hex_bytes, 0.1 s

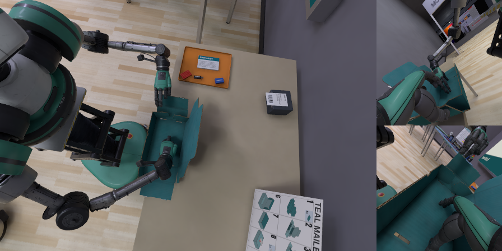R -61 963 194, 2 100 5, 9 -5 99, 96, tips 14 -17 120, 24 104 125, 6 106 125, -10 40 66, -21 39 60. L -94 834 419, 0 88 -47, 0 47 88, 64, tips 14 -7 124, 23 -86 125, 6 -86 125, -10 -40 66, -21 -39 60. Base. Camera 1756, 5 94 33, 100 -5 0

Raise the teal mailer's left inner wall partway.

8008008008008008000A180080080080080080080080080080080080080080080082472483D7CC7FA7F45CB800800800800800800800800800800800800800800800800800800
